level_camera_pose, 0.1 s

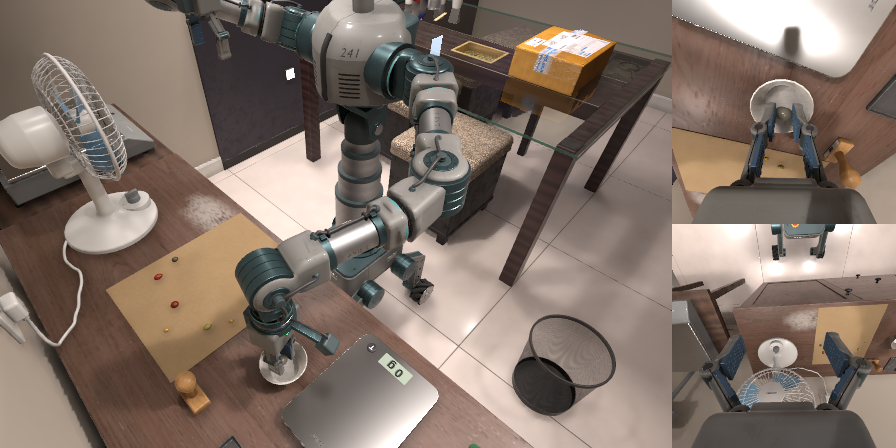R -276 358 914, 0 100 0, 68 0 -73, 96. L -97 654 341, 0 100 0, -48 0 -88, 20. Base. Camera 698, 0 70 72, 100 1 0
R431589479500600500568500427096 L476663335500600500452500412020 B500500500

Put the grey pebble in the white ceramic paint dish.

R431590479 L476667336500600500452500412000
